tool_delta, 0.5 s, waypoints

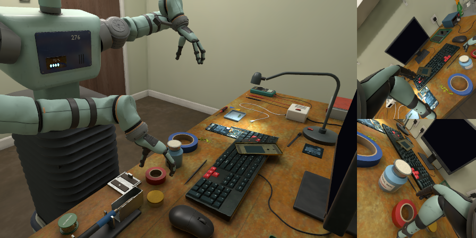R -49 414 527, -1 100 0, 96 1 -27, 81, tips 13 -8 104, 18 87 105, 3 87 105. L 42 153 827, 0 100 0, -81 0 59, 81, tips 13 10 103, 18 -89 104, 3 -90 105. Camera 456, 2 43 90, 100 -4 0

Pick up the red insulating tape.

R500500524500500500479t500515500i500487500m500488500 L500500500500500500500
